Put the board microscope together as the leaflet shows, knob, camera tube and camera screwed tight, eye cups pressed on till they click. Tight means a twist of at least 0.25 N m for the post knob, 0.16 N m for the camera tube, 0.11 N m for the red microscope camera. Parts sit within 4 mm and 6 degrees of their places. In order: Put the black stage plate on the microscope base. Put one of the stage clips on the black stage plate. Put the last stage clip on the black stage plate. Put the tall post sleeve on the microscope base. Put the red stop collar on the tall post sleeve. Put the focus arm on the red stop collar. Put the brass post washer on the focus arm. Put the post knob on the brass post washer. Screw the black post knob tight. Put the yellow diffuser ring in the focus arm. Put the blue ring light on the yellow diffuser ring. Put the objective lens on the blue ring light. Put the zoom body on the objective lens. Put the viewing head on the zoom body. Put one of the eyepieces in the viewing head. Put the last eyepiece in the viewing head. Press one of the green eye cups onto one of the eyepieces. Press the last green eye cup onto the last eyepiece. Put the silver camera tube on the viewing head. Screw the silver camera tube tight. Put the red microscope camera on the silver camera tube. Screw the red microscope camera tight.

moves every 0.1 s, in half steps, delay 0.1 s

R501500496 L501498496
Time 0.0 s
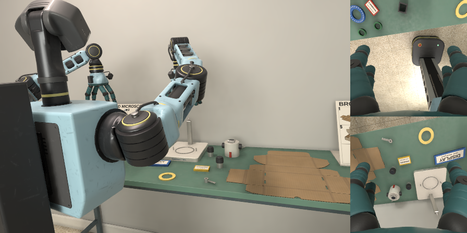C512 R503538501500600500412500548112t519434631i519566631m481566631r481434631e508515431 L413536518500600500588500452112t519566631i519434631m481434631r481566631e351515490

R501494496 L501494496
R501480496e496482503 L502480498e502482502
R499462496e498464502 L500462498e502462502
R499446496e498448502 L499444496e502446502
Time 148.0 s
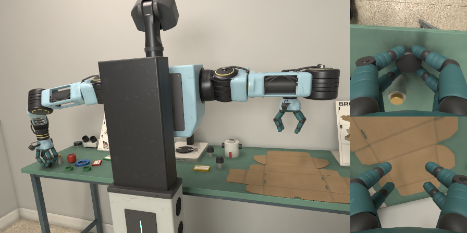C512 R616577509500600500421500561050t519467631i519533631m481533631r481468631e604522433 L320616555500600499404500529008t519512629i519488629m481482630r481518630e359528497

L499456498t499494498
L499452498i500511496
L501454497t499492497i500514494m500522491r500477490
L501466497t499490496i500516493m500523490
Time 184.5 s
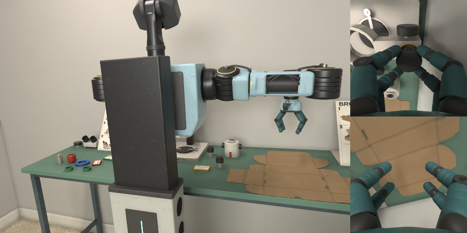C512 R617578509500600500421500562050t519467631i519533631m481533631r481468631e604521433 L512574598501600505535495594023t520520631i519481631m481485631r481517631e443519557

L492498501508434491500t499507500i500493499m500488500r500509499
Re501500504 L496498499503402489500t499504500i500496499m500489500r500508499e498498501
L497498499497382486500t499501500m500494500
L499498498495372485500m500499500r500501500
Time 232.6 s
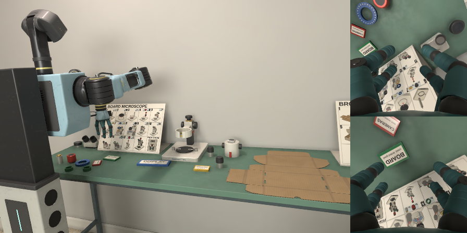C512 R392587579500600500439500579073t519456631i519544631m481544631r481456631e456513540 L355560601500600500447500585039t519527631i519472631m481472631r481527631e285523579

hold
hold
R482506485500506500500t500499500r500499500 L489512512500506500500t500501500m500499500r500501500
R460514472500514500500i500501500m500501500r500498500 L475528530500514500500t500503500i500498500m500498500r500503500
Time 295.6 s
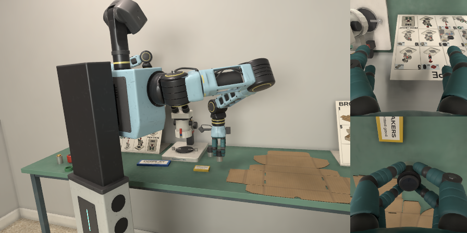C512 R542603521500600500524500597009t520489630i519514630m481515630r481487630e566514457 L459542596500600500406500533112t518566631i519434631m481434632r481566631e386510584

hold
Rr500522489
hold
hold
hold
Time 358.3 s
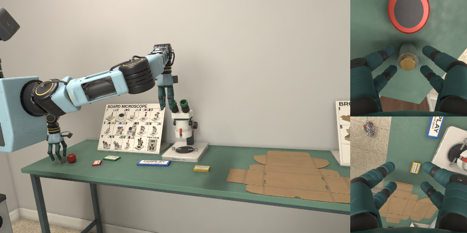C512 R486542511500600500507500600040t519472631i519528631m481528631r481472631e469507438 L329612568500600500502500400039t518528631i519472631m481472631r481528631e261532543

Lt500495500i500504500m500505500r500495500
hold
Lt500495500i500504500m500505500r500495500
Lt500495500i500504500m500505500r500495500
Lt500495500i500504500m500505500r500495500
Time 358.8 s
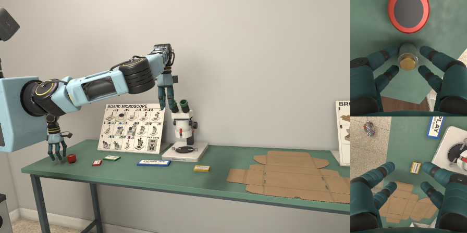C512 R486542511500600500507500600040t519472631i519528631m481528631r481472631e469507438 L329612568500600500502500400032t518523631i519476631m481477631r481524631e261532543

Lt500495500i500504500m500505500r500495500
Lt500495500i500504500m500505500r500495500
Lt500495500i500504500m500505500r500495500
Lt500495500i500504500m500505500r500495500
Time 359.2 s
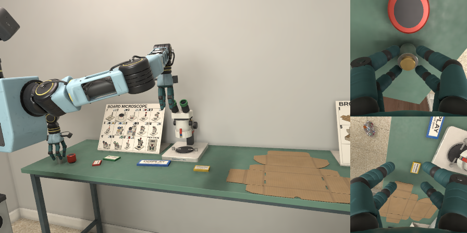C512 R486542511500600500507500600040t519472631i519528631m481528631r481472631e469507438 L329612568500600500502500400022t518518631i519480631m481482631r481519631e261532543

Lt500495500i500504500m500505500r500495500
Lt500495500i500504501m500505500r500495500
Lt500499500i500504501m500503500r500495500
Lt500501500i500499500m500500499r500495500
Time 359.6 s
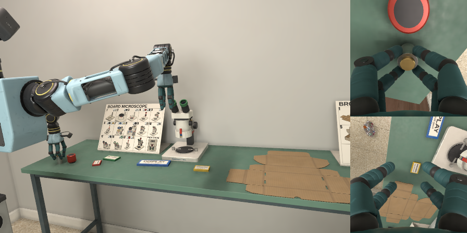C512 R486542511500600500507500600040t519472631i519528631m481528631r481472631e469507438 L329612568500600500502500400013t518513632i519484631m481486631r481513631e261532543

Lr500494500
Lt500495498i500506498m500506498r500496498
Lt500490496i500514495m500514495r500491495
Lt500489496i500517494m500516494r500487493
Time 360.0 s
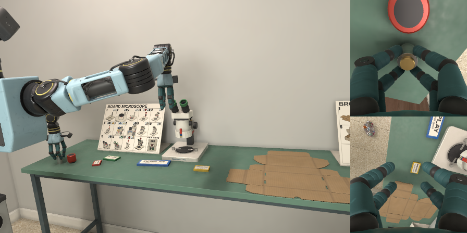C512 R486542511500600500507500600040t519472631i519528631m481528631r481472631e469507438 L329612568500600500502500400013t518513631i519483631m481486631r481509632e261532543

Lm500513495r500488494
L499492498m500510496r500490495
L499480498m500509496r500491496
L497466499
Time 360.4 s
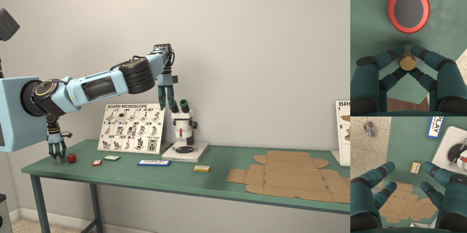C512 R486543511500600500507500600040t519472631i519528631m481528631r481472631e469507438 L329612568500600500502500400009t519511631i519486631m481492630r481507630e261532543

L497456499
L497452499t499490496i500516494m500510496
L500454500t499488495i500518492m500512494r500489494
L497466499t499487494i500520491m500513493r500487493
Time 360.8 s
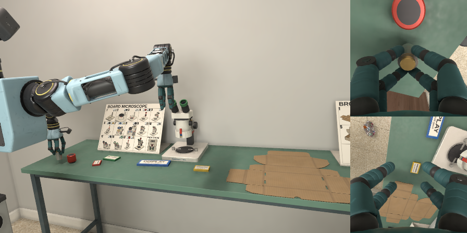C512 R486542511500600500507500600040t519472631i519528631m481528631r481472631e469507438 L329605568500600500502500400009t519511631i519486631m481492630r481507630e260529543

L497480499i500521490m500514493r500486493
L497492499
hold
hold
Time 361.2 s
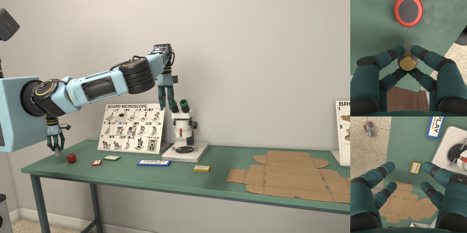C512 R486542511500600500507500600040t519472631i519528631m481528631r481472631e469507438 L329601568500600500502500400008t519510630i519486631m481492630r481506629e259528543

hold
L506478498500498500500
L511456496500494500500
L520428495500490500500r500487494
L524412496502488499500
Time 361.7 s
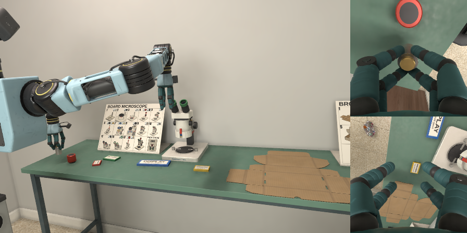C512 R486542511500600500507500600040t519472631i519528631m481528631r481472631e469507438 L330597568500600500504500400008t519510630i519486631m481492630r481506629e259527543

L526402495500486500500e517460511
L526400495500484500500e521460512
L526400495501484502500
L526404495501486502500i500520491m500516492r500486492
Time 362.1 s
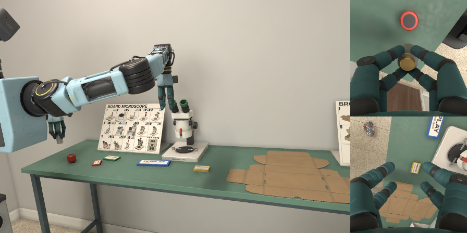C512 R486543511500600500507500600040t519472631i519528631m481528631r481472631e469507438 L335581568501600500512500401007t519510630i519486631m481492630r481506629e262521545

L522422496500488500500
L516440497500492500500
L508466497
L501484497500498500500
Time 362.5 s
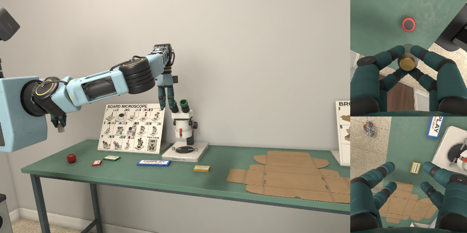C512 R486543511500600500507500600040t519472631i519528631m481528631r481472631e469507438 L339566567500600501520501402007t519510630i519487631m481493629r481506629e265516546

L497496499
hold
hold
B501498500
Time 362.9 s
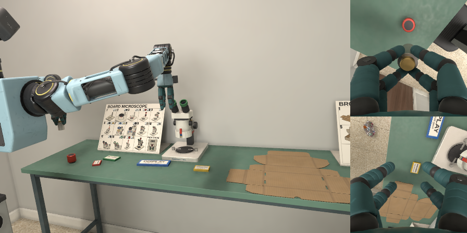C512 R486542511500600500507500600040t519472631i519528631m481528631r481472631e469507438 L340565567500600501521501402007t519510630i519487631m481493629r481506629e266515546

B503493500
B507486500
B511478501
B514470501
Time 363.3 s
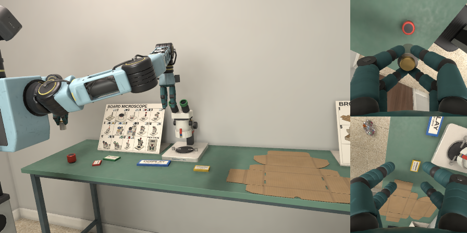C512 R490542511501600500507500600040t519472631i519528631m481528631r481472631e472507439 L343565568500600501521501402007t519510630i519487631m481493629r481506629e269515547

B517463501
B520457501
B522451501
B525447501
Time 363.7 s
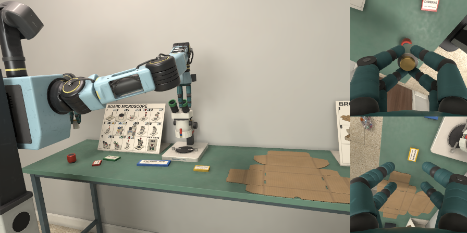C512 R509542514500600500506500600040t519472631i519528631m481528631r481472631e489507441 L362565569500600501521501402007t519510630i519487631m481493629r481506629e286515548

B527443502
B528440502
B529437502
B530436501
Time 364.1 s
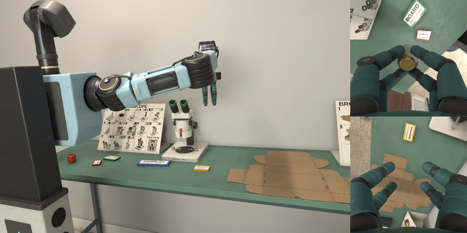C512 R536542517500600500506500600040t519472631i519528631m481528631r481472631e516507444 L389565572500600501522501402007t519510630i519487631m481493629r481506629e312515550

B530436501
B530436501
B529438502
B528441502
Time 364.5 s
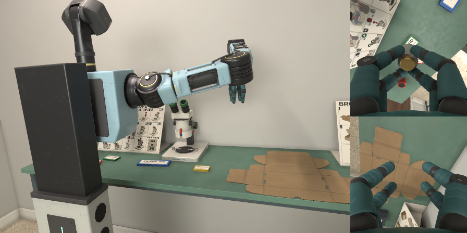C512 R567543521500600500505500600040t519472631i519528631m481528631r481472631e546507448 L420565575500600501522501402007t519510630i519487631m481493629r481506629e342515553

B526444501
B524448501
B521454501
B519460501
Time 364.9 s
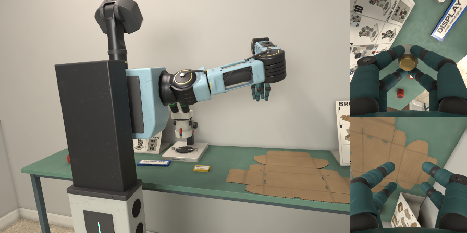C512 R592543525500600500505500600040t519472631i519528631m481528631r481472631e573507451 L445565578500600501522501403007t519510630i519487631m481493629r481506629e368515556

B516466501
B513473501
B509480501
B505488500
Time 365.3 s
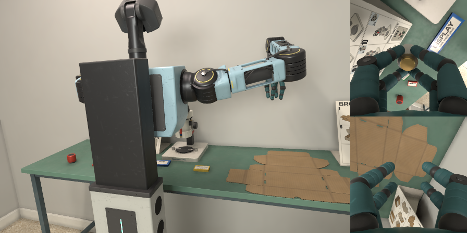C512 R607543527500600500505500600040t519472631i519528631m481528631r481472631e590507454 L460565580500600501523501403007t519510630i519487631m481493629r481506629e385515558

hold
hold
hold
hold
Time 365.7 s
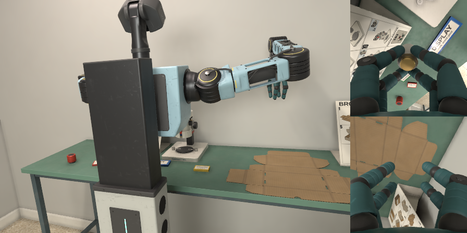C512 R609542527500600500505500600040t519472631i519528631m481528631r481472631e593507454 L461565580500600501523501403007t519510630i519487631m481493629r481506629e388515558

hold
hold
hold
hold
